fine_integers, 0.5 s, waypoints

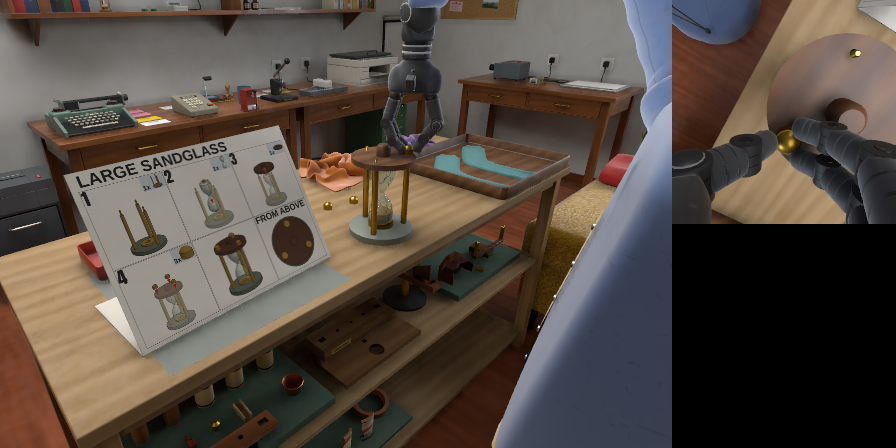R 595 -229 216, 0 0 -100, 90 43 0, 11, tips 0 -17 176, 15 16 177, -15 17 177. Base. Camera 24 578 493, 63 -64 -44, -71 -70 -1
59468,-22865,21640,16717,26592,32,1110,0,-1707,17592,1517,1639,17699,-1517,1666,17740,0,0,0

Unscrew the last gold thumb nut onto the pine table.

59725,-22990,21622,5916,30835,-44,0,0,-409,17048,1517,739,17366,-1517,788,17428,0,9,3
